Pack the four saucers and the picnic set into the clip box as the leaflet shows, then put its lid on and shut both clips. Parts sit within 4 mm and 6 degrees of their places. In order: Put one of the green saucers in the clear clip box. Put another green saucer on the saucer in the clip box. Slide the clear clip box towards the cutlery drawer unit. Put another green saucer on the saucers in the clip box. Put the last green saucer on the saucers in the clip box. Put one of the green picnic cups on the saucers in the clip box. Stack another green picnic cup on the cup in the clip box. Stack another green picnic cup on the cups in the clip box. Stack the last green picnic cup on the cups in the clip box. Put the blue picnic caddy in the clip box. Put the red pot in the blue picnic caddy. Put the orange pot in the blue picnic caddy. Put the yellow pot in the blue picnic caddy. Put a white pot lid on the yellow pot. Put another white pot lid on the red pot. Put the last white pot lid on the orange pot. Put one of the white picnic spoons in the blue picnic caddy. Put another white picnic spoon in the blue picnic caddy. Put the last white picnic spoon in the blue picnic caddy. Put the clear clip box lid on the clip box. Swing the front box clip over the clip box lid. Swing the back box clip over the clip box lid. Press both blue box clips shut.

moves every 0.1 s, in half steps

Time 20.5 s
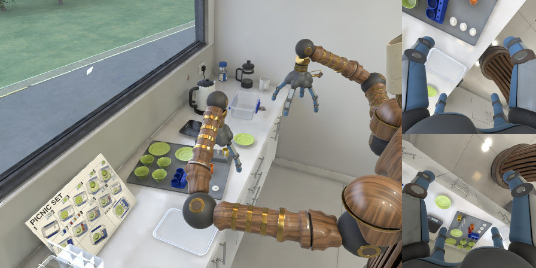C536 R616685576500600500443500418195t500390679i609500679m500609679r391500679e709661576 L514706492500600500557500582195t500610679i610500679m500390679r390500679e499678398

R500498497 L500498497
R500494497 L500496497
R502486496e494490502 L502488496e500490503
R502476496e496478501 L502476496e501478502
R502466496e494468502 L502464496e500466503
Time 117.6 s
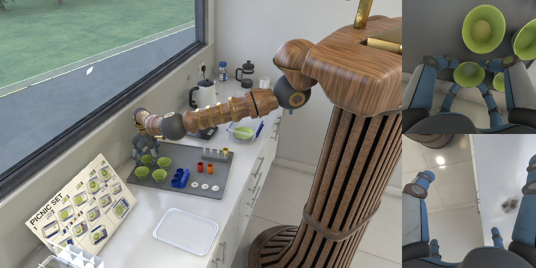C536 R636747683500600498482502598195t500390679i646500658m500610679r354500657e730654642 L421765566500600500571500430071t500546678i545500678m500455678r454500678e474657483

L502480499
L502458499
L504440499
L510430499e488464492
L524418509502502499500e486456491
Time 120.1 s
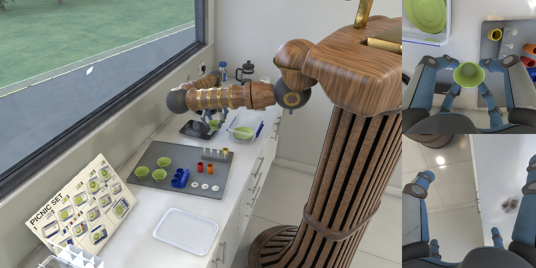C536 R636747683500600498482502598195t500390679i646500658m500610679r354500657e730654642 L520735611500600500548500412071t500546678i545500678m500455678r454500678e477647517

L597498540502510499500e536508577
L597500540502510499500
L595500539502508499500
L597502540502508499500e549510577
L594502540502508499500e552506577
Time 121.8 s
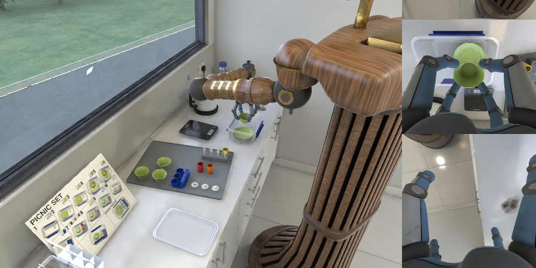C536 R636747683500600498482502598195t500390679i646500658m500610679r354500657e730654642 L564737631501600501535500406071t500546678i545500678m500455678r455500678e499651550

L498498494
hold
hold
hold
L497516497496500498500
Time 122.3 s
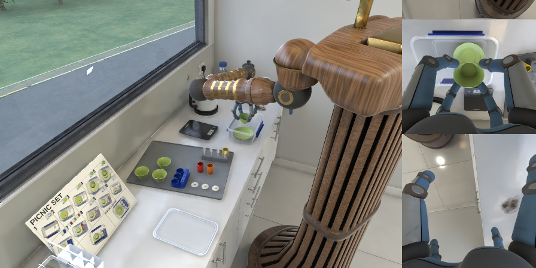C536 R636747683500600498482502598195t500390679i646500658m500610679r354500657e730654642 L564737631501600500535500406071t500546678i545500678m500455678r455500678e498651549

L495536497493500495500
L496558495e514530501
L496570495499500498500e517534501
L499566496e517534501
L500552497e514528501
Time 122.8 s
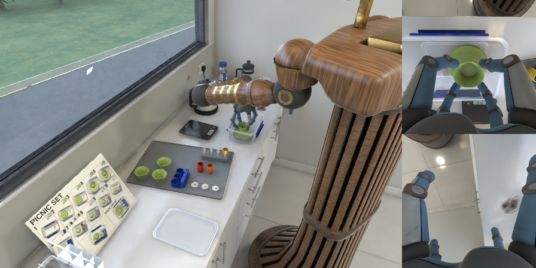C536 R636747683500600498482502598195t500390679i646500658m500610679r354500657e730654642 L563754630503600497535496406071t500546678i545500678m500455678r455500678e502659549

L500534497e511518501
L500520497i488499496m499512496r513499496
L497510497
hold
hold
hold
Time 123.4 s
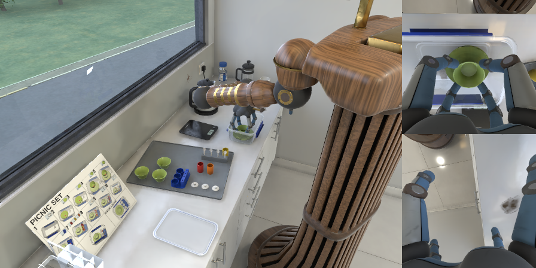C536 R636747683500600498482502598195t500390679i646500658m500610679r354500657e730654642 L563759630503600497535496406071t500546678i545500678m500455678r455500678e503662549

L503500497501500502500
L503504497503500503500
L504504499503500503500
L504502499503500503500
L502502499501500504500
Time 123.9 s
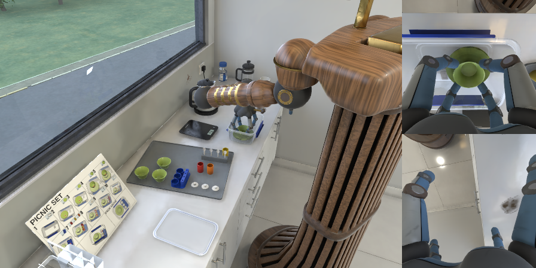C536 R636747683500600498482502598195t500390679i646500658m500610679r354500657e730654642 L564760631501600499535498406071t500546678i545500678m500455678r455500678e504662550

L500502497501500504500
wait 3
Lt500496498i494500498m500506498r507500498
Lt500501500i499500500m500501500r501500500
Li501500500m500499500r499500500
Lt500501500i501500500m500499500r498500500
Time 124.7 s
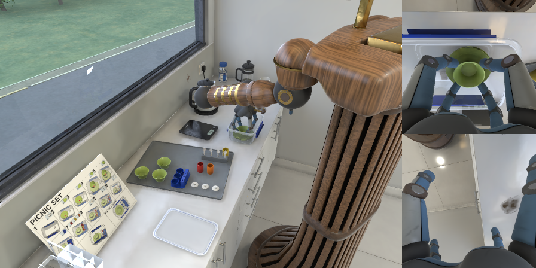C536 R636747683500600498482502598195t500390679i646500658m500610679r354500657e730654642 L564760631499600499535499406074t500547678i547500678m500454679r453500678e504662550

Lt500502500i502500500m500498500r498500500
Lt500503500i503500500m500498500r498500500
Lt500506500i506500500m500493500r494500500
Li506500500
hold
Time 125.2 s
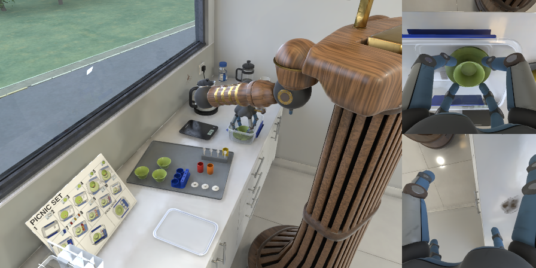C536 R636747683500600498482502598195t500390679i646500658m500610679r354500657e730654642 L564760631499600499535499406086t500553678i552500678m500448679r448500678e504662550

Lm500497500
L500490497
L500472497r499500500
L499452496e491476505
L499434496e487464506
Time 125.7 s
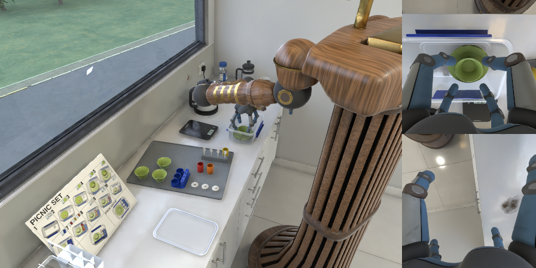C536 R636747683500600498482502598195t500390679i646500658m500610679r354500657e730654642 L564753631499600499535500406089t500554678i554500678m500445679r446500678e503659550

L488424489e478462496
L468424472e463464476
L446442454500496500500e451474453
L429468440e445486434
L419486432499496498500e445490426
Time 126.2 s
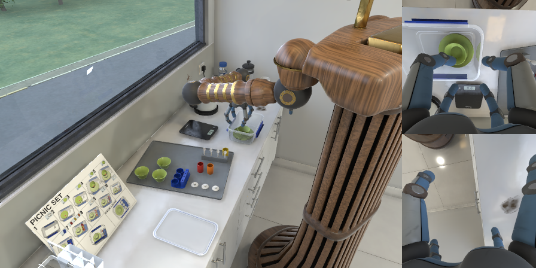C536 R636747683499600498482502598195t500390679i646500658m500610679r354500657e730654642 L551738621499600500537501407089t500554678i554500678m500445679r445500678e491651540

L415492431499494498500e447488421
L416492432499494498500
L418494434497494500500
L416496432498494501500e463490418
L416496432500494500500e466486416
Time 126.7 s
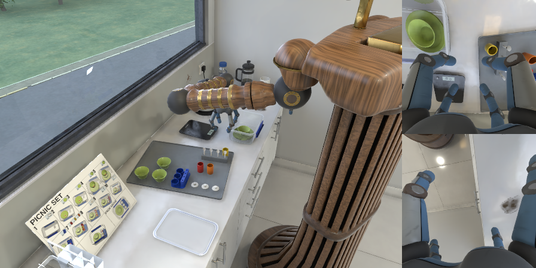C536 R636747683499600498482502598195t500390679i646500658m500610679r354500657e730654642 L528737603499600500542501409089t500554678i554500678m500445679r445500678e478649516

L416498432e470488414
L416500432500496500500e476490418
L416500432498494501500e480488419
L419498432497494500500e484488418
L419498432499494498500e488490417
